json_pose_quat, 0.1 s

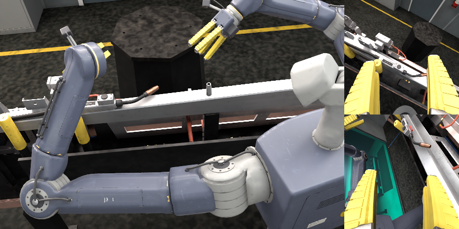R 531 115 1281, -14 80 -59, 47 -47 -75, 98. L 540 474 1340, 79 1 -61, 25 -92 31, 102. Camera -340 451 2008, 65 -17 -74, -32 -95 -6
{"right": {"position": [0.531, 0.115, 1.281], "rotation": [0.451, -0.855, -0.248, -0.051], "gripper": 0.098}, "left": {"position": [0.540, 0.474, 1.340], "rotation": [0.085, 0.879, 0.182, 0.433], "gripper": 0.102}}

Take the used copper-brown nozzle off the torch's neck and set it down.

{"right": {"position": [0.552, 0.151, 1.259], "rotation": [0.400, -0.907, -0.129, 0.008], "gripper": 0.092}, "left": {"position": [0.558, 0.465, 1.312], "rotation": [0.069, 0.888, 0.251, 0.379], "gripper": 0.097}}
